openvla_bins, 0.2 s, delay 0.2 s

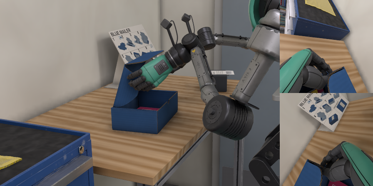R 59 -108 1532, -89 46 6, 8 4 100, 0, tips 15 37 125, 22 51 124, 3 54 125, -12 53 121, -27 49 109. L -25 -49 1322, -63 28 72, 54 -52 67, 1, tips 15 -36 124, 22 -50 125, 3 -53 125, -12 -52 121, -28 -49 109. Base. Camera 484, -3 -96 -26

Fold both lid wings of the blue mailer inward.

136 139 127 137 118 154 0 128 128 128 128 129 129 128 128 128 128 128 128 128 128 128 137 139 127 138 122 155 1 128 128 128 128 128 128 128 128 128 128 128 128 128 128 128 128 128 128
